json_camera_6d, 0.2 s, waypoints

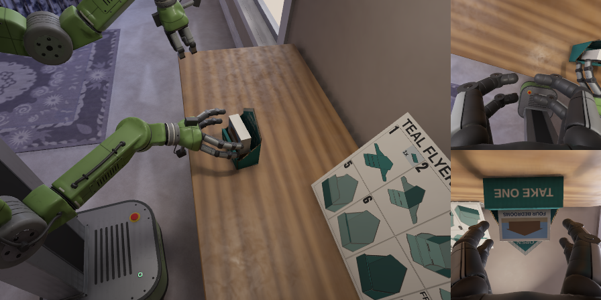R 7 -49 774, 90 -5 44, -33 -73 59, 123, tips 18 -69 147, 18 69 147, -18 70 146, -18 -69 146. L -123 -297 821, 18 56 80, 43 69 -58, 23, tips 19 19 130, 18 -19 130, -18 -19 131, -18 19 130. Base. Camera 1406, 1 -63 -78
{"right": {"position": [0.007, -0.049, 0.774], "rotation": [-0.289, 0.679, 0.675, -0.333, -0.732, 0.594], "gripper": 0.123, "thumb": [0.018, -0.069, 0.147], "index": [0.018, 0.069, 0.147], "middle": [-0.018, 0.070, 0.146], "ring": [-0.018, -0.069, 0.146]}, "left": {"position": [-0.123, -0.297, 0.821], "rotation": [0.885, -0.452, 0.113, 0.428, 0.691, -0.582], "gripper": 0.023, "thumb": [0.019, 0.019, 0.130], "index": [0.018, -0.019, 0.130], "middle": [-0.018, -0.019, 0.131], "ring": [-0.018, 0.019, 0.130]}, "base": [0.000, 0.000, 0.000]}

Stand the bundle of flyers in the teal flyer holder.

{"right": {"position": [-0.014, -0.050, 0.759], "rotation": [-0.288, 0.679, 0.675, -0.332, -0.732, 0.595], "gripper": 0.123, "thumb": [0.018, -0.069, 0.147], "index": [0.018, 0.070, 0.147], "middle": [-0.018, 0.070, 0.146], "ring": [-0.018, -0.069, 0.146]}, "left": {"position": [-0.123, -0.297, 0.821], "rotation": [0.885, -0.452, 0.113, 0.428, 0.691, -0.583], "gripper": 0.023, "thumb": [0.019, 0.020, 0.131], "index": [0.018, -0.019, 0.131], "middle": [-0.018, -0.019, 0.130], "ring": [-0.018, 0.019, 0.130]}, "base": [0.000, 0.000, 0.000]}
